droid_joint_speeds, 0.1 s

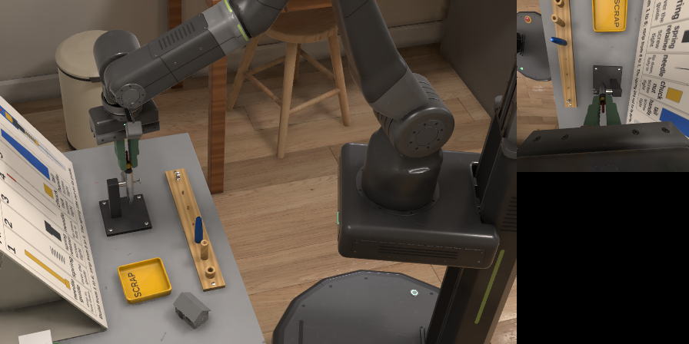R joints -21 37 80 0 63 -97, 568 121 940, 0 0 -100, 89 47 0, 9. Torso joints 419. Camera 308 1238 1991, 2 -73 -69, -100 -7 5

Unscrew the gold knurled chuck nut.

[-0.01, 0.01, -0.01, -0.03, 0.02, -2.06, 1.00, 0.000]
